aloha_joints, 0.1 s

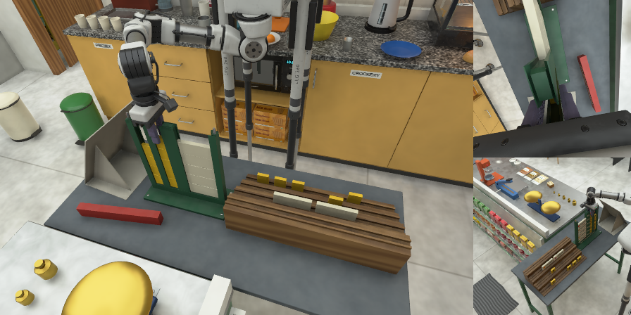R joints 69 104 -79 102 -74 97 -56, 708 -141 269, 0 0 -100, 100 0 0, 26. Torso joints 685. Base. Camera 1222 302 803, -65 -27 -71, -32 95 -6
[1.210, 1.810, -1.387, 1.772, -1.299, 1.698, -0.970, 0.23, 0.685, 0.000, 0.000, 0.000]

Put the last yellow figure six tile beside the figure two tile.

[1.205, 1.823, -1.374, 1.756, -1.285, 1.712, -0.975, 0.23, 0.685, 0.000, 0.000, 0.000]
